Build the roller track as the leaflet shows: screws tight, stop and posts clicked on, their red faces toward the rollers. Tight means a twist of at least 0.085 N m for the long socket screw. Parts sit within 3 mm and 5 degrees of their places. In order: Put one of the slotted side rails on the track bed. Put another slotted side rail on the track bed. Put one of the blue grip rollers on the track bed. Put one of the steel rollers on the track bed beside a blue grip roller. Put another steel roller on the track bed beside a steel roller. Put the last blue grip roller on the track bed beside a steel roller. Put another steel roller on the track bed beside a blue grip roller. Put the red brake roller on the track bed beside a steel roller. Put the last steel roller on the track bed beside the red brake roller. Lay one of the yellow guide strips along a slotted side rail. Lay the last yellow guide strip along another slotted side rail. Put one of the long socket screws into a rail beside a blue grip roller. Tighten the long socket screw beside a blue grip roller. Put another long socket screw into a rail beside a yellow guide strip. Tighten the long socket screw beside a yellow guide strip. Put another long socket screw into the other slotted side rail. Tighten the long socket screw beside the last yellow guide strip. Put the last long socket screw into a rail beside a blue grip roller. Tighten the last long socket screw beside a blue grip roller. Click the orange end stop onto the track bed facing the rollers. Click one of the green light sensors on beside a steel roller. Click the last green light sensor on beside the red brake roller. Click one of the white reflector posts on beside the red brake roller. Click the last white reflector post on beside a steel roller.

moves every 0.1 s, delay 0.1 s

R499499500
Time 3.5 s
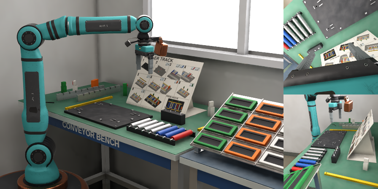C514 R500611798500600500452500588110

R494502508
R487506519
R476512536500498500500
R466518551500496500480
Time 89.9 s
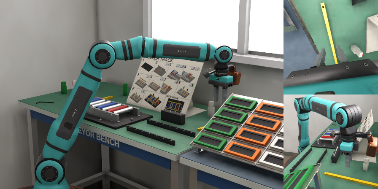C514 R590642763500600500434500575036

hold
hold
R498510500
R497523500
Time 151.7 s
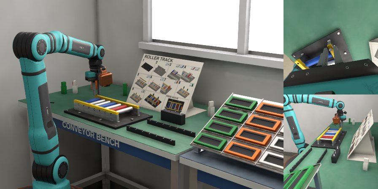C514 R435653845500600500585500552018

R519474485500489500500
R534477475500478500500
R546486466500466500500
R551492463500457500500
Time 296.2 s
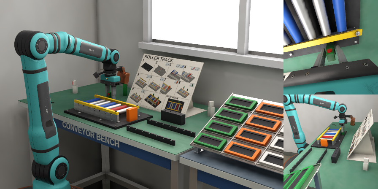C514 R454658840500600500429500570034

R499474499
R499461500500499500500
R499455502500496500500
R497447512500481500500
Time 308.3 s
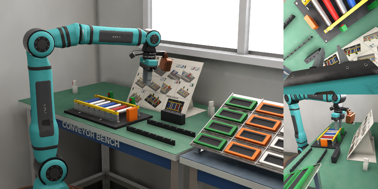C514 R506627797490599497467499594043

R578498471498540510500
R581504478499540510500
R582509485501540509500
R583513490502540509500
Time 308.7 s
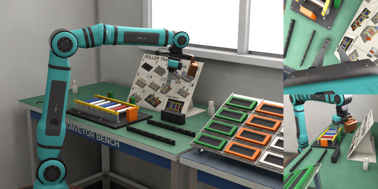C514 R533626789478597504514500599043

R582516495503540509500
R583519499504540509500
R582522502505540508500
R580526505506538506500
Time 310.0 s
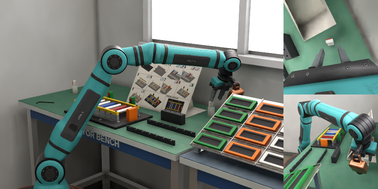C514 R589646791478591536585500553043

R496508504
R494517508
R492524511
R492527512
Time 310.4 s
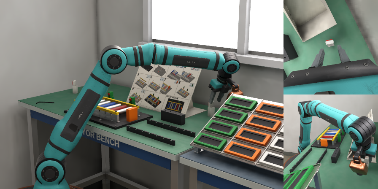C514 R588650793478591536585500553043

R492526511
R493523510
R495515507
hold
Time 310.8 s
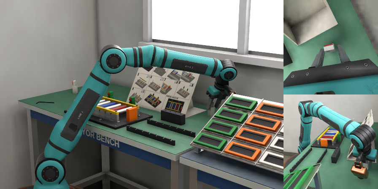C514 R585659797478591536585500553043

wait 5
R499498501
hold
hold
R498499501500500500460
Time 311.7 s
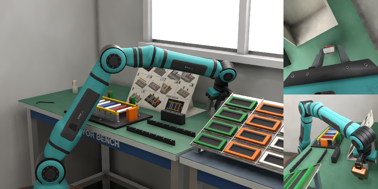C514 R585660797478591536585500553043

R498499501500500500460
R499499501500500500467
R499498500
hold
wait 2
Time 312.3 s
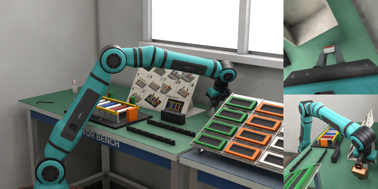C514 R585660797477591536585500553025

R495488498
R488477495
R471467487500502500500
R454466478500505500500
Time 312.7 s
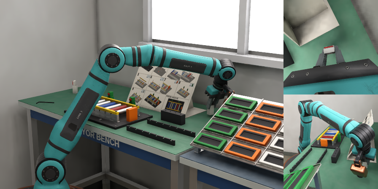C514 R583656796478591536585500552025

R439471471500511500500
R431476468500516500500
R427482468500520500500
R425485470499522500500
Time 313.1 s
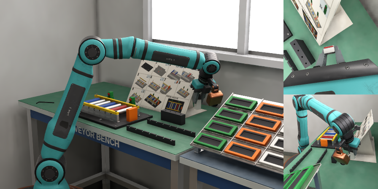C514 R563647786483590539592500540025

R424488473499522500500
R423490477499522500500
R421492482500522500500
R420493484500522500500
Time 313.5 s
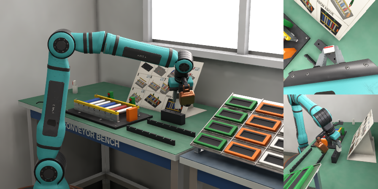C514 R538643777494590542599500514025

R420492483499522500500
R421491480499521500500
R422490477499521500500
R423490476500522501500
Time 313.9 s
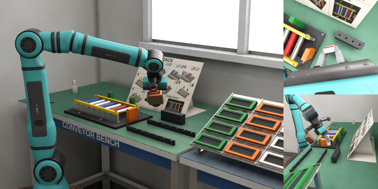C514 R511641770506590542599500488025

R423490476500522501500
R422490478500522501500
R421491484499522500500
R420493492499522500500
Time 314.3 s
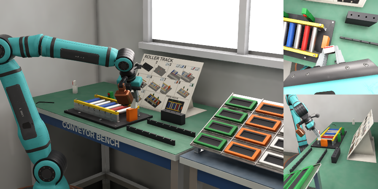C514 R484638761516590540593500462025

R423498505499521500500
R428503517500520501500
R442512524500517501500
R457519526500513500500
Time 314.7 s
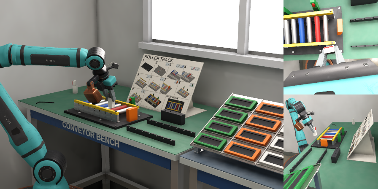C514 R458638763526591533580500440025

R469525525501509500500
R480529520501506500500
R488531514
R495524508
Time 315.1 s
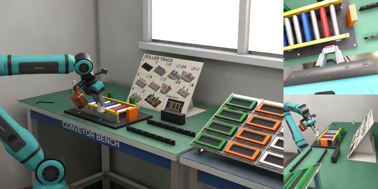C514 R448645770530591530573499431025

hold
hold
hold
hold
hold
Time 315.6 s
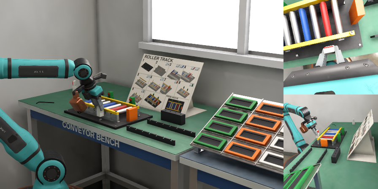C514 R446651772530590531572500431025

R501500500
R502500499
hold
hold
R501500500
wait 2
R500504500
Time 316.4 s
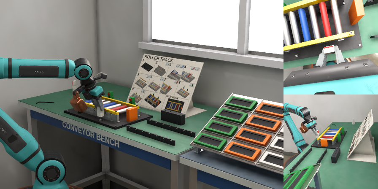C514 R447652772530590531572500431025

R500508500499501501500
R500510500
R500510500
R500509500
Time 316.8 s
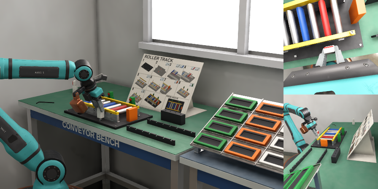C514 R447654772529591530572500430025

R500507500
R501504500
R501502500
hold
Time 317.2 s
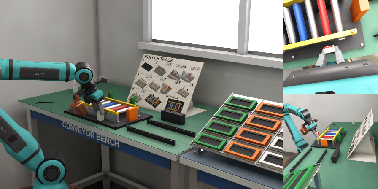C514 R447657772529591530571500430025

hold
hold
R500503500
R500506500
R500507500
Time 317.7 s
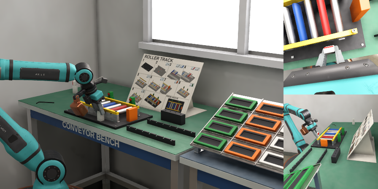C514 R447657772529591530571500430025

R500509500
hold
R501507500
R501502500
R500498500
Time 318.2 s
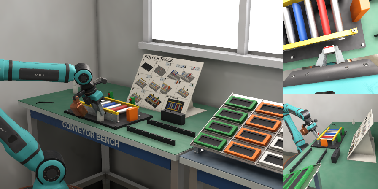C514 R447657772530591530572500430025

R500497500
R500496500
hold
hold
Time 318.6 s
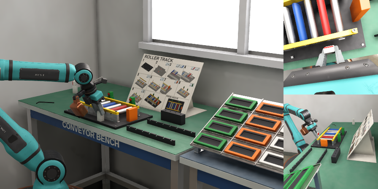C514 R447657772530591530571500430025

R501498500500500500510
R501499500500500500509
R501500500
hold
hold
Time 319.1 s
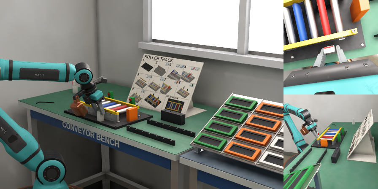C514 R447657772530591530571500430034

R500500500
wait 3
R497489497
R493478493
R489466490
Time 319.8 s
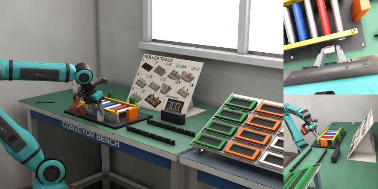C514 R447657772529591530571500430034

R487461491500499500500
R483458502499497501500
R481457515499493501500
R481464527499490501500
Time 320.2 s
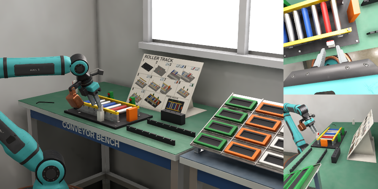C514 R443646769530591530572500430034

R484474533499487502500
R486482536498485502500
R487485538498484503500
R486487542498483502500
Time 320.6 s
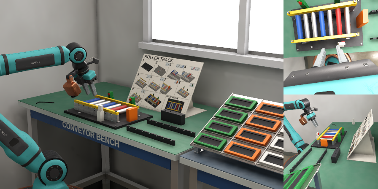C514 R436634779524592531581499441034

R486489545497481503500
R485490548497479502504
R485491553497477503500
R483491558496475502500
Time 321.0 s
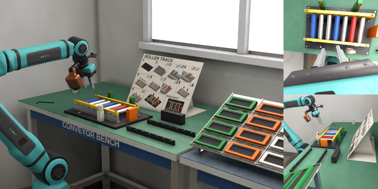C514 R431630793515594531591499459038

R481492564495473502500
R479493570495470502500
R477495576495468502505
R477497579494467501500
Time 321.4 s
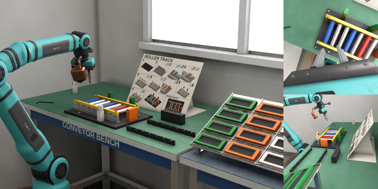C514 R425627813505596529599499488038

R476498580494466500500
R476500580494466499500
R476502580494466499500
R477504579494466498500
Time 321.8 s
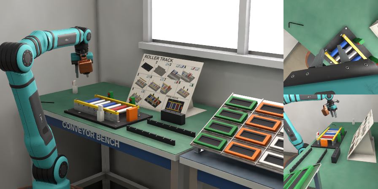C514 R417626840495598521596499527043

R477506579495466498500
R478508578495466497500
R478510578496466496500
R479513578496466496500
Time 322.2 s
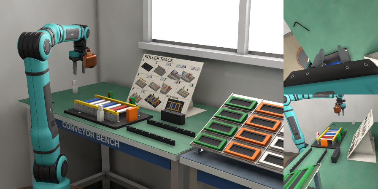C514 R409627866492599511578500563043

R479515577497467496500
R480517576497467495500
R480519574498468495500
R481523572499472495500
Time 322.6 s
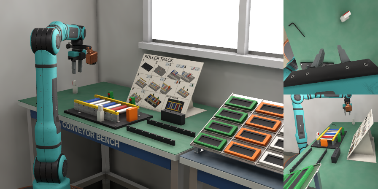C514 R401632893495600502547500588043

R483526565499479496500
R487527550500487497500
R492524532
R496515514501497500500
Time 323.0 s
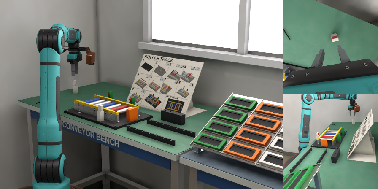C514 R395641916500600499520501598043

hold
R499500500
hold
hold
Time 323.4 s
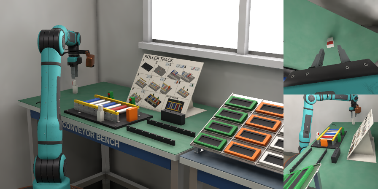C514 R394645920500600500518500598043

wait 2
R499498498
R499498497
hold
R499498498
hold
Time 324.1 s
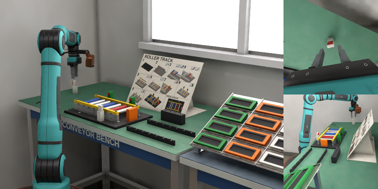C514 R394645920500600500518500598043

hold
R499508499
R499519499
R500528499
R500531499
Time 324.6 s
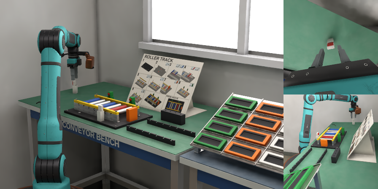C514 R394649920500600500518500598043

R500529499
R499525499
R499516499
hold
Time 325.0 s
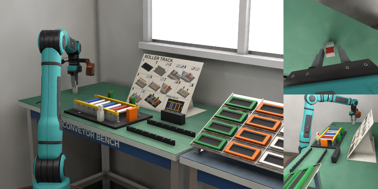C514 R394658920500600500518500598043

hold
hold
R500498499500500500460
R500498499500500500460
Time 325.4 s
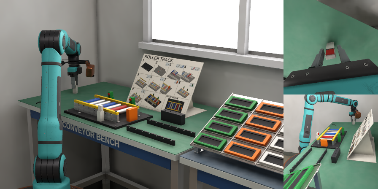C514 R394660920500600500518500598043

R500499499500500500469
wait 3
R499487494500498500500
R499475487500494500500
R498465468501480500500
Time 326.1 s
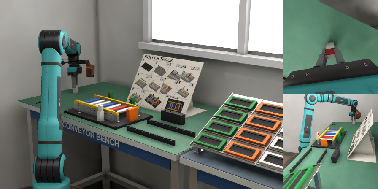C514 R394660920500600500517500598025

R497466450501464500500
R496472437500448500500
R496478433500440500500
R496485434500435500500
